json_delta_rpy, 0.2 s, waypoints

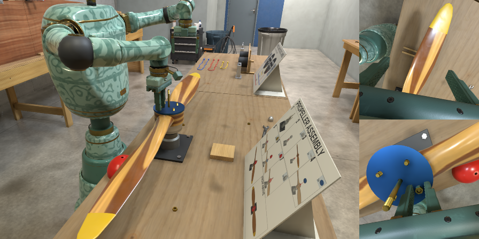R 403 -211 1054, 0 0 -100, -17 -99 0, 21. L 390 259 1169, 0 0 -100, 99 13 0, 110. Base. Camera 686 -1049 1433, -22 87 -44, 97 24 0

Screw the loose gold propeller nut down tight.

{"right": {"position": {"x": -0.9, "y": 0.1, "z": 0.6}, "rotation": {"roll": 0.0, "pitch": 0.0, "yaw": 31.0}}, "left": {"position": {"x": 0.2, "y": 0.0, "z": 0.0}}, "base": {"forward": 0.2, "left": 0.1, "turn_left": 0.0}}
